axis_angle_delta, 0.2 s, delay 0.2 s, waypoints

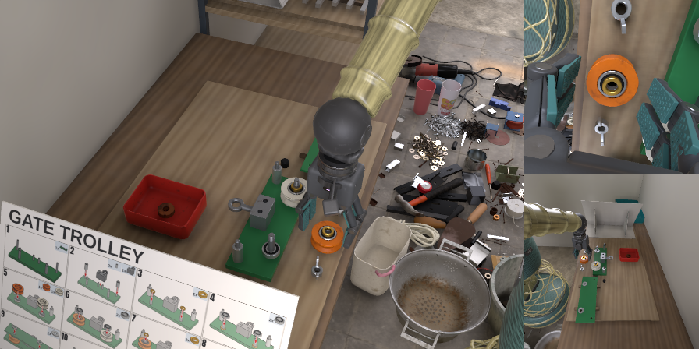R 516 55 60, -1 0 -100, 100 4 -1, 72. Camera 287 699 875, 35 -61 -72, -86 -50 1

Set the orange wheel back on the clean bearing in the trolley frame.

position: -0.1 0.0 -2.1; rotation: 0.15 -0.20 -0.97 0.3
